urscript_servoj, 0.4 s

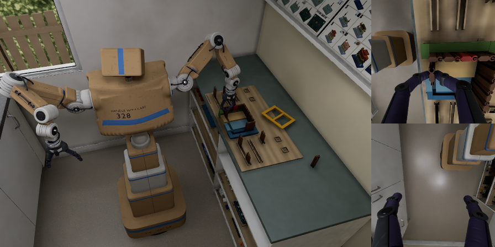R joints -8 133 17 136 -60 31 65, 254 -381 269, 0 0 -100, 0 100 0, 126, tips 0 -74 146, 0 74 147. L joints 42 137 -103 119 -33 12 -17, -26 588 115, 1 -3 -100, 1 100 -3, 5, tips 0 9 145, 0 -13 146. Torso joints 584. Base. Camera 1192 -23 1390, -67 18 -72, 27 96 -1
servoj([-0.1441, 2.3151, 0.3046, 2.3721, -1.0438, 0.5476, 1.1290]) # right
rq_move(0) # right
set_thumb([0.000, -0.074, 0.146]) # right
set_index([0.000, 0.074, 0.147]) # right
servoj([0.7290, 2.3948, -1.7904, 2.0796, -0.5706, 0.2011, -0.3037]) # left
rq_move(244) # left
set_thumb([0.000, 0.009, 0.145]) # left
set_index([0.000, -0.013, 0.146]) # left
set_torso([0.584])
set_base([0.000, 0.000, 0.0000])

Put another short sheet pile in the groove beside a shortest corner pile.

servoj([0.7332, 2.3888, -1.7981, 2.0773, -0.5673, 0.1955, -0.3047]) # left
rq_move(255) # left
set_thumb([0.000, -0.010, 0.134]) # left
set_index([0.000, 0.018, 0.129]) # left
